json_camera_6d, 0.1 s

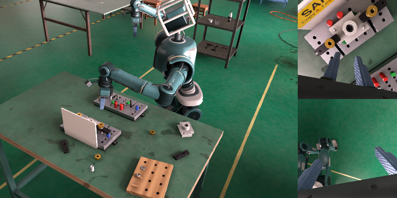R -107 -508 2048, -5 83 56, -9 -56 82, 110. L -245 30 1399, -21 82 53, -18 -56 81, 30. Base. Camera 1003, 5 -83 -56
{"right": {"position": [-0.107, -0.508, 2.048], "rotation": [-0.995, 0.004, -0.103, -0.087, -0.564, 0.821], "gripper": 0.110}, "left": {"position": [-0.245, 0.030, 1.399], "rotation": [-0.960, -0.077, -0.271, -0.182, -0.564, 0.805], "gripper": 0.030}, "base": [0.000, 0.000, 0.000]}

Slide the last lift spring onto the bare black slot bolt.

{"right": {"position": [-0.107, -0.508, 2.048], "rotation": [-0.995, 0.004, -0.103, -0.087, -0.564, 0.821], "gripper": 0.110}, "left": {"position": [-0.246, 0.048, 1.354], "rotation": [-0.910, -0.013, -0.415, -0.341, -0.545, 0.766], "gripper": 0.030}, "base": [0.000, 0.000, 0.000]}
